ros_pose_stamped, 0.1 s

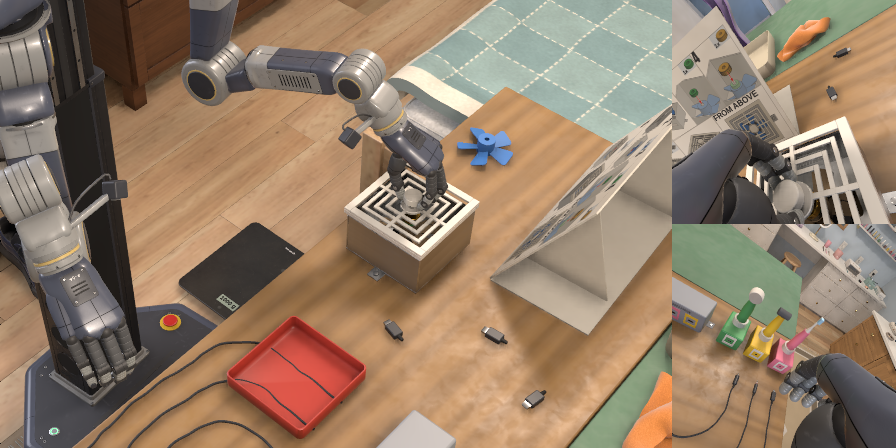R 386 -356 303, 0 0 -100, 96 -29 0, 62, tips 14 8 125, 21 85 125, 4 86 125, -12 86 122, -28 88 109. L 469 265 126, 0 -1 -100, -98 -20 0, 23, tips 15 -27 124, 24 -65 125, 5 -65 125, -10 -42 57, -22 -41 51. Base. Camera 1098 -906 1465, -38 57 -73, 82 58 2
right_pose: {position: {x: 0.3856, y: -0.3559, z: 0.3034}, orientation: {x: -0.804, y: -0.595, z: -0.002, w: 0.000}}
right_gripper: {position: 0.0622}
right_thumb: {thumb_x: 0.0145, thumb_y: 0.0084, thumb_z: 0.1246}
right_index: {index_x: 0.0210, index_y: 0.0854, index_z: 0.1254}
right_middle: {middle_x: 0.0040, middle_y: 0.0858, middle_z: 0.1253}
right_ring: {ring_x: -0.0124, ring_y: 0.0862, ring_z: 0.1217}
right_little: {little_x: -0.0279, little_y: 0.0877, little_z: 0.1095}
left_pose: {position: {x: 0.4689, y: 0.2648, z: 0.1262}, orientation: {x: 0.774, y: -0.633, z: 0.003, w: 0.001}}
left_gripper: {position: 0.0233}
left_thumb: {thumb_x: 0.0152, thumb_y: -0.0269, thumb_z: 0.1242}
left_index: {index_x: 0.0244, index_y: -0.0651, index_z: 0.1254}
left_middle: {middle_x: 0.0055, middle_y: -0.0652, middle_z: 0.1249}
left_ring: {ring_x: -0.0103, ring_y: -0.0417, ring_z: 0.0565}
left_little: {little_x: -0.0219, little_y: -0.0413, little_z: 0.0511}
base: {forward: 0.0000, left: 0.0000, turn_left: 0.000}

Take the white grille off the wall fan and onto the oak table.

right_gripper: {position: 0.0623}
right_thumb: {thumb_x: 0.0146, thumb_y: 0.0083, thumb_z: 0.1246}
right_index: {index_x: 0.0210, index_y: 0.0857, index_z: 0.1253}
right_middle: {middle_x: 0.0041, middle_y: 0.0859, middle_z: 0.1254}
right_ring: {ring_x: -0.0125, ring_y: 0.0860, ring_z: 0.1217}
left_pose: {position: {x: 0.4664, y: 0.2545, z: 0.1319}, orientation: {x: 0.774, y: -0.633, z: 0.002, w: 0.001}}
left_gripper: {position: 0.0084}
left_thumb: {thumb_x: 0.0183, thumb_y: -0.0560, thumb_z: 0.1135}
left_index: {index_x: 0.0218, index_y: -0.0494, index_z: 0.1204}
left_middle: {middle_x: 0.0053, middle_y: -0.0515, middle_z: 0.1190}
left_ring: {ring_x: -0.0105, ring_y: -0.0417, ring_z: 0.0566}
left_little: {little_x: -0.0217, little_y: -0.0419, little_z: 0.0504}
base: {forward: 0.0000, left: -0.0001, turn_left: 0.000}
